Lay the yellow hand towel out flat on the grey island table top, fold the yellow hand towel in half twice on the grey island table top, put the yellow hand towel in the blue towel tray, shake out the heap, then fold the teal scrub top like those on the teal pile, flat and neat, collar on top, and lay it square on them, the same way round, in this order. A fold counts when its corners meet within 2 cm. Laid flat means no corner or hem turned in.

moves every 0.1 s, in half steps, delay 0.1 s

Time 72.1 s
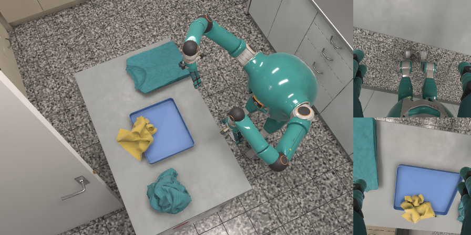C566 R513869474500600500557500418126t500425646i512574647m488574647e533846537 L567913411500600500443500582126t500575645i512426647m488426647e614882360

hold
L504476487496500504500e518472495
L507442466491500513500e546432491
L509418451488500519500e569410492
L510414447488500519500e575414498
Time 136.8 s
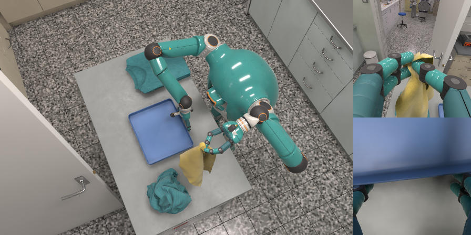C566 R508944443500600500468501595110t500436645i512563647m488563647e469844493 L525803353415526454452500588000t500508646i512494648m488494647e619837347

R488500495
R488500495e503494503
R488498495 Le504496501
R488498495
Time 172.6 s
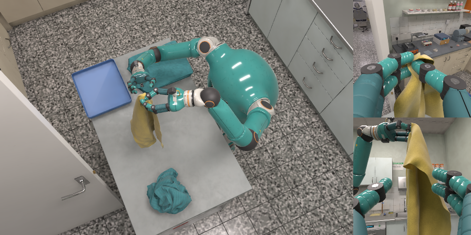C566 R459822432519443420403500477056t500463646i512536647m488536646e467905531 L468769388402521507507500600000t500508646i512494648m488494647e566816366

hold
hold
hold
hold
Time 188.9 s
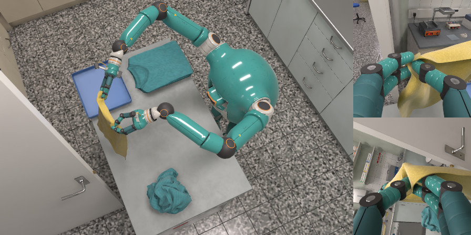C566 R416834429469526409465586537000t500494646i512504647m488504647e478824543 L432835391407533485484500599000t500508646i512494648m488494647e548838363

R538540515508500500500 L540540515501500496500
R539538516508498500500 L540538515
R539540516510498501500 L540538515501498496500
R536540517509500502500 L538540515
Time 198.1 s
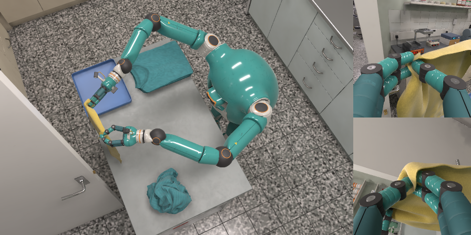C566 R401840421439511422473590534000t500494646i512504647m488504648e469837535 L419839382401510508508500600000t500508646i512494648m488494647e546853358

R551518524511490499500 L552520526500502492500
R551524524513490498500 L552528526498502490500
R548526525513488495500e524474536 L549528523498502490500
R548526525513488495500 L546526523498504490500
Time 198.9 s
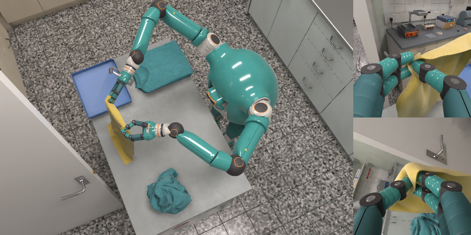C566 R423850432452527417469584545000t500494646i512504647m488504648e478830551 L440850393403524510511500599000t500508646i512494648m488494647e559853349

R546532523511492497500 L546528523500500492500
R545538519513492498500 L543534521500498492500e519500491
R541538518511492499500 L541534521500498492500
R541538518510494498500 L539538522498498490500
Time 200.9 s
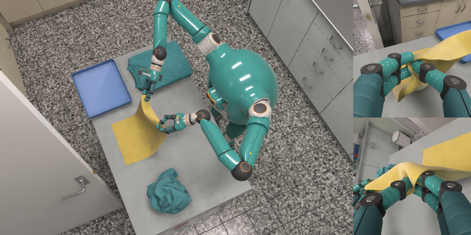C566 R458881449469552421463570561000t500494647i512504647m488504647e486835568 L475881410412547502503500600000t500508646i512494648m488494647e566857345

hold
L500498500
R501498501
L500498500
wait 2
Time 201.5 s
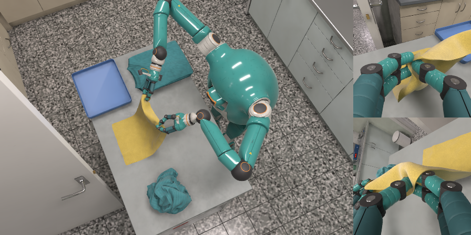C566 R458881449469552421463570561000t500494647i512504647m488504647e486836568 L475881410412547502503500600000t500508646i512494648m488494647e566856345

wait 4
R499500499
R497500497 L497500497 B498500500
R494500495 L496500496 B497500499
R494500495 L496500496 B496500499
R493500493 L494498495 B495500499
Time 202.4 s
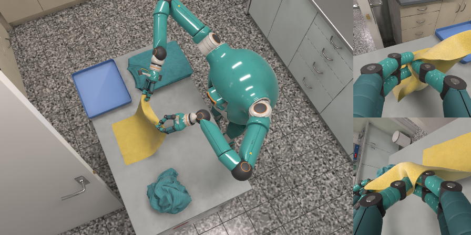C566 R458881449469552421463570561000t500494647i512504647m488504647e486835568 L475881410412547502503500600000t500508646i512494648m488494647e567857345

R491502492501498501500 L488500492 B494500499
R490500491 L487500491500498500500 B493500498
R485500489 L488500489 B492500498
R484500488 L488500489 B491500498
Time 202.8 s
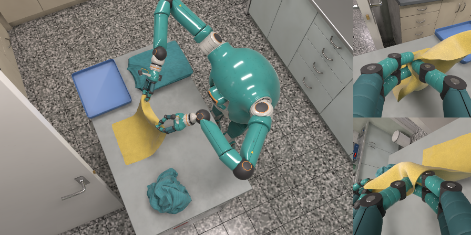C566 R458881449469553421462570561000t500494647i512504647m488504647e488834567 L475881410412547502503500600000t500508646i512494648m488494647e568857347

R482500487 L485500487 B490501498
R482500487500498500500 L484500485 B489501497
R482498484 L482500484500498500500 B488500497
R479500484 L479500484 B487500497
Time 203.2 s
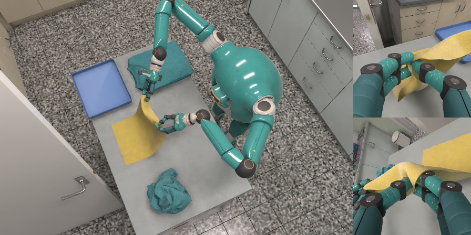C566 R458881449469553421462570561000t500494647i512504647m488504647e491833567 L475881409412547502503500600000t500508646i512494648m488494647e572858349

R477500484 L480500487 B487500497
R475500483 L479500484 B486500497
R476498479500498500500e492486474 L478500480500498500500 B485500497
R475500480 L478500480e499496501 B485501497
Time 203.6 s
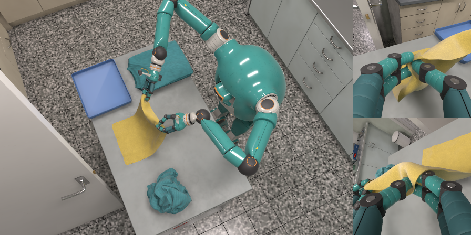C566 R458881449468553421463570561000t500494647i512504647m488504647e493832566 L475881410412547502503501600000t500508646i512494648m488494647e574858351

R473498479499498501500 L478498480501498501500 B484501496
R472500477 L475498477 B484501496
R471500479500498500500 L473502479500498500500 B484500496
R471500479 L473498479 B483500496
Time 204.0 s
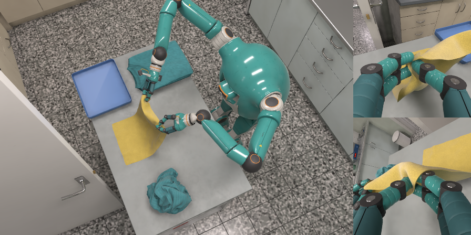C566 R458881449469552421462570561000t500494647i512504647m488504647e499829563 L475881409412547502503500600000t500508646i512494648m488494647e579858355

R471500479 L473500479 B483500496
R472498477 L473500479500498500500 B483500496
R470498476500498500500 L473500479 B483501496
R469500477 L473500479500498500500 B482501496
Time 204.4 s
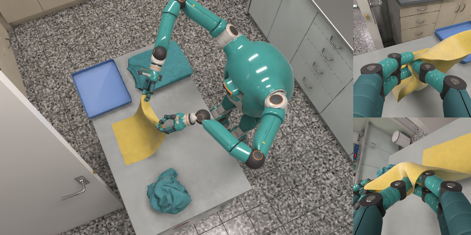C566 R458881449468553421463570561000t500494647i512504647m488504647e503830562 L475881410412547502503500600000t500508646i512494648m488494647e583859360

R471500479500498500500 L475500477 B482500496
R472498477 L475498477 B483500496
R471500479 L473500479500498500500 B483501497
R469500477499498501500 L473500479 B484501497
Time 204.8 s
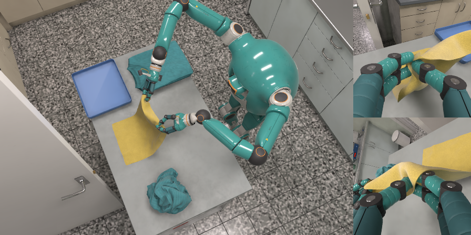C566 R458881449469553421463570561000t500494647i512504647m488504647e507834561 L475881410412547503503500600000t500508646i512494648m488494647e587860364

R472502477 L475500477500498500500e492494506 B484500496
R472500480 L475498480 B484500496
R474498481500498500500 L475500483499498501500 B484500496
R476500481 L479500481 B485500497
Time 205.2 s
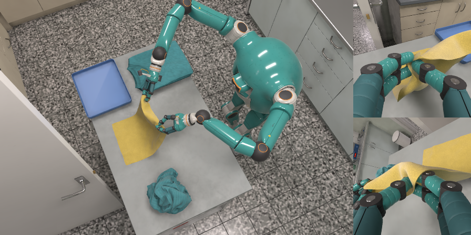C566 R458881449469552421462570561000t500494647i512504647m488504647e510838561 L475881409412548503503500600000t500508646i512494648m488494647e589859367

R476500479 L479502481500498500500 B486501497
R476500481 L478500483 B487501497
R478500483 L479500484 B487500497
R479500484500498500500 L482500484500498500500 B488500497
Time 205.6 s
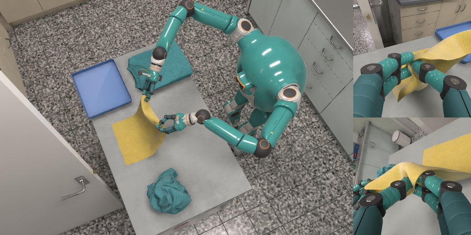C566 R458881449469553421463570561000t500494647i512504647m488504647e514842559 L475881409412547502503500600000t500508646i512494648m488494647e592860372

R481500488 L482500487 B489500497
R482500487 L482500487 B490500498
R484500485 L485500487 B491500498
R485500489 L488500489 B491501498
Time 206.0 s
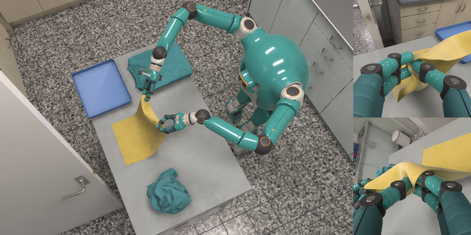C566 R458881449469553421463570561000t500494647i512504647m488504647e517845557 L475881409412548502503500600000t500508646i512494648m488494647e593860375

R487500491 L490500491 B492501498
R490500491 L491500492500498500500 B494500499
R491500492499498501500 L491500492 B495500499
R491502495 L491502495 B496500499
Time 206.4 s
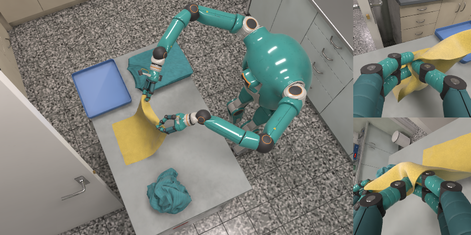C566 R459881448469553421462570561000t500494647i512504647m488504647e519847556 L475881409412547502502500600000t500508646i512494648m488494647e594860377

R494500497500500500500 L494500497 B497500499
R498498496 B498500500
L499500499
hold
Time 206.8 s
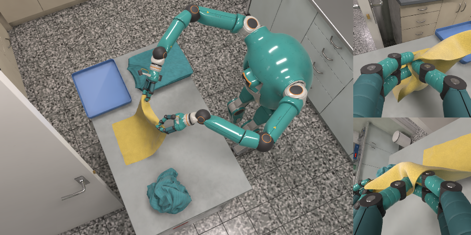C566 R458881449469552421462570561000t500494647i512504647m488504647e520848556 L475881409412547502502500600000t500508646i512494648m488494647e595860378

hold
hold
hold
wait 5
R516516506 L516516506500502500500
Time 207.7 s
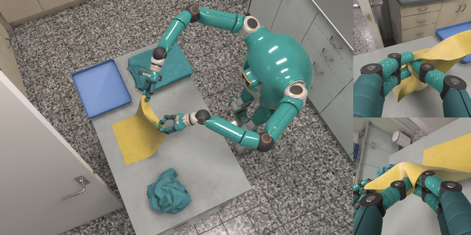C566 R458881448469552421462570561000t500494647i512504647m488504647e520848556 L475881409412547502502500600000t500508646i512494648m488494647e595860378

R532532513503500500500 L533534514500504500500
R541540518504500501500 L542542516500506500500
R541536518504500501500 L542540516500506500500
R539538519504500501500 L541542518500506497500
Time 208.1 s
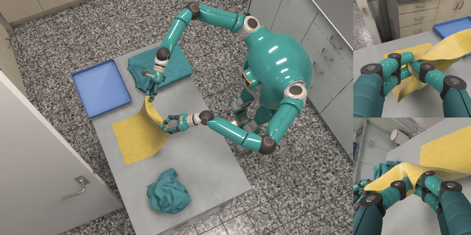C566 R464887451468553422462569562000t500494647i512504647m488504647e521846560 L481887412412547504505500600000t500508646i512494648m488494647e599863375

R539538519504500501500 L539542516
R541540518506500500500 L538540515500504500500
R542540516 L537538512500506500500
R536532514503500500500 L533532511501506499500
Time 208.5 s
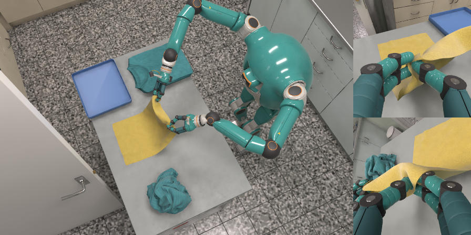C566 R473896455468556424462566565000t500494647i512504647m488504647e524839564 L490897416413548508509500600000t500508646i512494648m488494647e605869370

R529526513503500500500 L526526510500504497500
R525522512503500500500e511474491 L525522512
R529530513504498498500 L529528513500504500500e517510491
R536540517506500500500 L535536512500506500500
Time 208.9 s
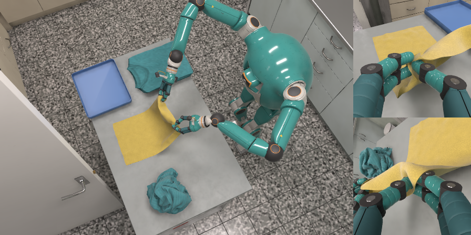C566 R479902458468557425462565566000t500494647i512504647m488504647e526834563 L497903418413549510512500599000t500508646i512494648m488494647e608872368

R539536516 L538534515500506500500
R538540521503502503500 L539544516500504497500
R539536516 L539540514501504499500
R539538514503500500500 L540540515500506500500
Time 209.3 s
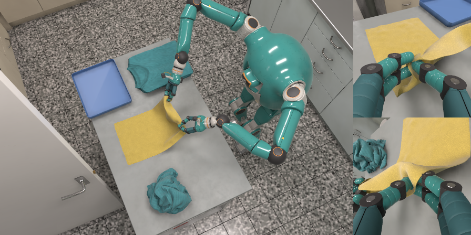C566 R488910462467559426461563568000t500494647i512504647m488504647e523847573 L505911422414549513515500599000t500508646i512494648m488494647e613876366

R540538515506498500500 L540540515499506499500
R540538515 L539540516499506499500
R538534515503500500500e499524513 L536536517
R535530515503500500500 L532530515
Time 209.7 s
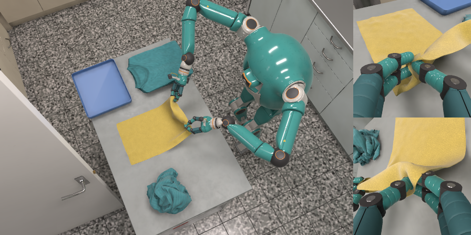C566 R496919466468561428461561569000t500494647i512504647m488504648e523853576 L513920425415550516519501598000t500508646i512494648m488494647e618881365

R530522514503500503500 L529522513501500501500
R529524516 L527522511
R530520514501498501500 L527520511
R530522514503498503500 L530522511
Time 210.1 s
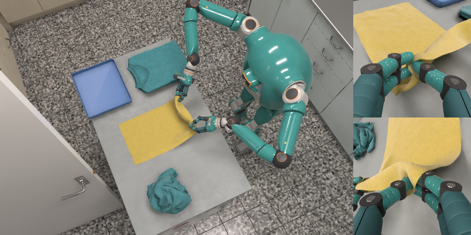C566 R503924469467562429460559570000t500494647i512504647m488504648e523858579 L519924428415549517519500598000t500508646i512494648m488494647e621886364

R530524514 L532526510501500501500e523534499
R532524513501500501500 L530526511e527550503
R532522513503498500500 L529524513500502503500e533566508
R530520514503498503500 L527522511e539582516
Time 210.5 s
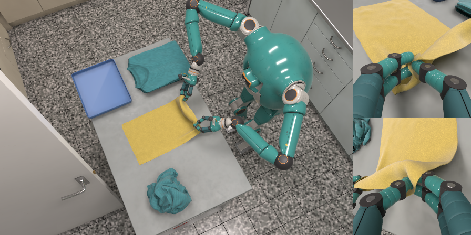C566 R510929472466563430459557571000t500494647i512504647m488504648e523862581 L526930430414549517520500598000t500508646i512494648m488494647e627896365

R529524516e502530513 L527524511e544592523
R530522514501500501500 L529522513e547594532
R530522514e504536514 L529520513500498503500e551592539
R529522513503498503500e505542515 L529522510e555590547
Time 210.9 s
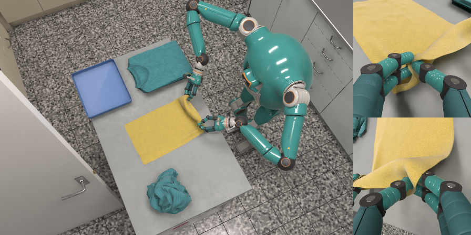C566 R516933475466563430458556571000t500494647i512504647m488504648e524868584 L532934433414548518520500598000t500508646i512494648m488494647e637915371

R522518512 L522518506e543568539
R509508505
L501502501
hold
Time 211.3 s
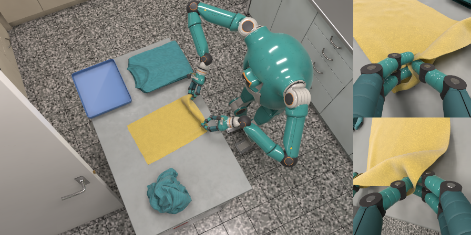C566 R520936477466564431457554572000t500494647i512504647m488504648e525872585 L536937434413547517519500598000t500508646i512494648m488494647e642924376

hold
hold
R501500501
R502502507500498500500e506506511 L503502503500502500500
R504504514500496500500 L507504504e510506504
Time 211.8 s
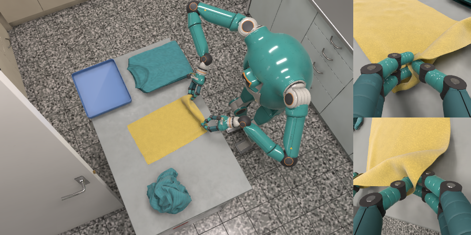C566 R520936477466564431456555572000t500494647i512504647m488504648e525872586 L536937434413547517520500598000t500508646i512494648m488494647e642924376

R505506518500494500500e513508525 L509506505500504500500
R504504517499494501500 L509506505
R502504518497496500500 L509506505500502500500
R502502518497496500500e517504526 L509504505500502500500
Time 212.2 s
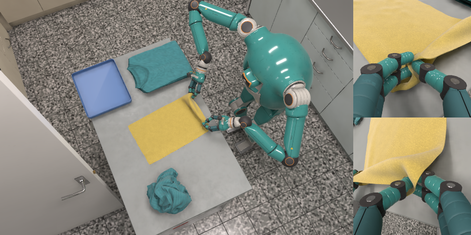C566 R521937481469563429453555569000t500494647i512503647m488504647e528873591 L538938436414547519522500598000t500508646i512494648m488494647e644925377

R505508518500494500500 L509508505500504500500
R505508518499494501500 L510506504e516504503
R504504520499494501500e518504525 L510506501500502500500
R504504520500496500500 L509506502500502500500e517510508
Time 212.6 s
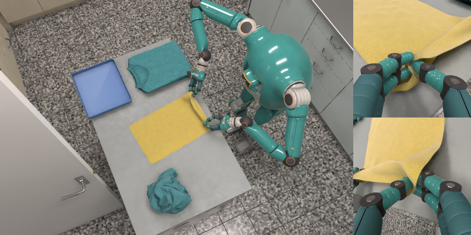C566 R522938484472562427450556566000t500493647i512503647m488504647e531874596 L540940437414547521524500597000t500508646i512495647m488495647e646926377

R501506514 L506506500500502500500
R498502509
hold
hold
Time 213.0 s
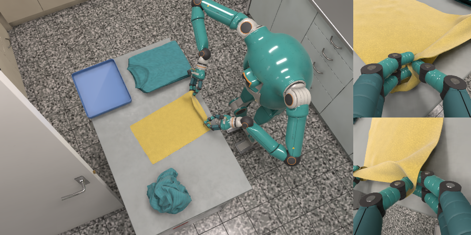C566 R523939486473562426449556565000t500493647i512503647m488504647e532874598 L540940438414546523526500597000t500508646i512495647m488495647e647927378

hold
L500500500500500500500
hold
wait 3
R496498504t500518490i500488493m500487493 L501502493t500483491i500513493m500511494
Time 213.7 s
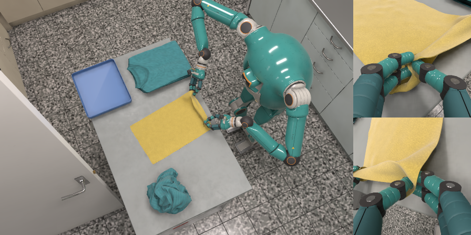C566 R523939486473562426449556566000t500493647i512503647m488504647e532874598 L540940439414546523526500597000t500508646i512495647m488495647e647927378

Rt500512494i500493496m500492496 L502502491t500489495i500507496m500506497e512508508
R496498504t500496498i500507499m500506499e506506508 L502502491t500505498i500493498m500493499
R496498504t500500498i500504499m500503499 L504502493t500502499i500496499m500497500e511514512
R496498504t500491499i500513500m500512499 L504502496t500510499i500487500m500488500
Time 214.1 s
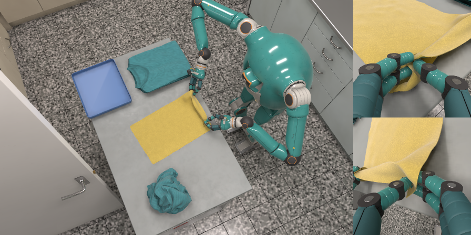C566 R522938486473562427450556566000t500491645i512506646m488506646e533875599 L541940438414546523526500597001t500510645i512492646m488491646e649929380

R499496501t500496500i500506500m500506500e505506507 L503502500500498500500t500505501i500494501m500494501e508518515
R502494507499500501500t500489500i500512500m500511500 L507496498t500511500i500488500m500488500e512512514
R508496515t500496500i500504500m500504500 L515492498t500503500i500496500m500496500e519508509
R509494519t500489500i500511500m500511500e517496520 L521490495t500511500i500489500m500489500e522504506
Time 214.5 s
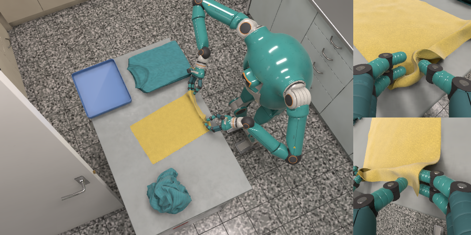C566 R522937488472562426449556566014t500484645i512515646m488515646e534875600 L542940437414547522525500597019t500519646i512482646m488482646e651931382

R508496521t500496500i500504500m500504500 L519492493t500504500i500496500m500496500e523504505
R508496521t500492500i500509500m500509500 L519492493t500511500i500489500m500489500
R508494518t500496500i500504500m500504500e518492519 L518490495t500503500i500497500m500497500
R509494519t500494500i500506500m500506500 L519492493t500510500i500490500m500490500e520496499
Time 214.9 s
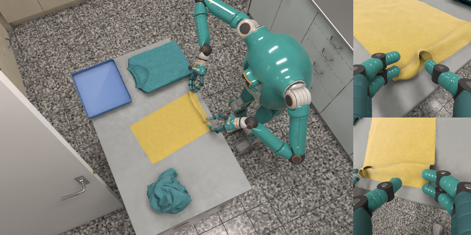C566 R524936492472562426449556566030t500476645i512523646m488523646e538873604 L546938436414547522525500597037t500528646i512474647m488474647e655931383

R508494518m500504500 L518492495t500511500i500489500m500489500e521502503
R506498511 L513498495
hold
L500500500t500502500
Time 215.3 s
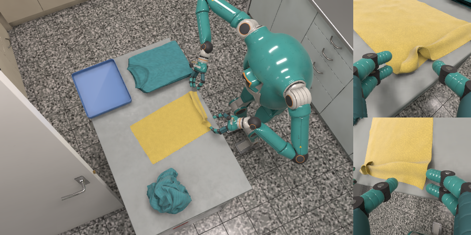C566 R526935495472562426449556566039t500471645i512527646m488528646e541871607 L549937435414546522525500597059t500539646i512463647m488463647e660931383

hold
R496496499503500500500t500496500i500505500m500504500 L497496500500500497500t500504500i500496500m500496500
R482480490512500505500t500495500m500505500 L488480492499494489500t500505500i500495500m500495500e461510505
R469464477522502509500t500496500m500504500e469488466 L478462486496490480500t500504500i500496500m500496500e423534528
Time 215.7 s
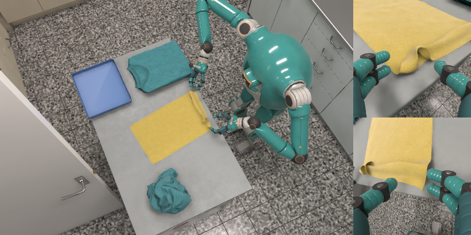C566 R524934494471564429449553568045t500468645i512531646m488530646e539870606 L548935434416549520523500597065t500542646i512460647m488460647e656931383

R463456472526502510500t500492500i500507500m500508500 L474456484494488473500t500507500i500492500m500492500e396522522
R463456472526502510500t500496500i500504500m500504500 L472454483496488472500t500504500i500496500m500496500
R463452472526502510500t500490500i500510500m500510500 L474454481494488473500t500510500i500490500m500490500
R465454471526504510500t500497500i500504500m500504500 L477460484494486473500t500504500i500496500m500496500
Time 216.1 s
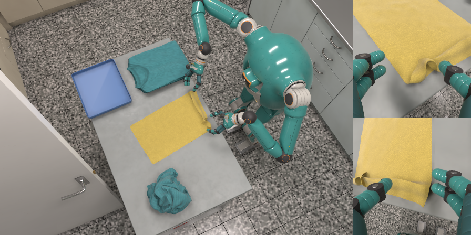C566 R516924489465574442447535577058t500462645i512537646m488537646e531867595 L543926430425565512515499599078t500548646i512453647m488453647e633930384

R466452466520504510500t500490500i500510500m500510500 L478466494497482476500t500508500i500492500m500492500
R467452465513504512500t500497500i500504500m500504500 L483474504501480482500t500503500i500497500m500497500e412464504
R467452465511506512500t500490500i500510500m500510500 L485480508501478484500t500506500i500494500m500494500e425456499
R467454462511506512500t500497500i500504500m500503500 L485482505501476484500t500502500i500498500m500498500e432448498
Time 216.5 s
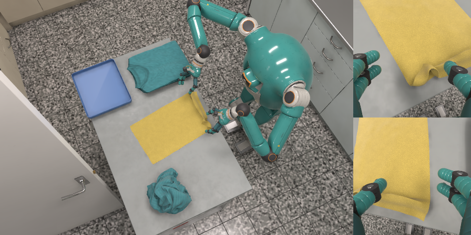C566 R509916482458577452447522582072t500455646i512544646m488544647e525864586 L540921430434575503502498600090t500554646i512447647m488447647e618924384

R465452461511506512500t500490500i500510500m500510500 L483478506501476484500t500505500i500494500m500494500e435444500
R464456462511506512500t500497500i500503500m500503500 L483482506502478483500t500502500i500497500m500497500e438444503
R464454465511506512500t500489500i500510500m500510500 L483482506502478483500t500505500i500495500m500495500e442444504
R464454465509506511500t500497500i500502500m500502500 L483482506502476483500e447446508
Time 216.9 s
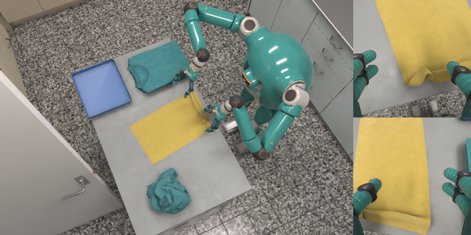C566 R501904474448576461449509586089t500446646i512552647m488552647e520859570 L536916431445583492483499598100t500559646i512442647m488442647e601910384

R467452465509506511500t500490500i500510500m500510500 L483478506502476486500t500505500i500495500m500495500e451444510
R470458467509506511500i500508500m500508500 L485480505502480486500e459446509
R482474481506504508500 L490488502501488490500
hold
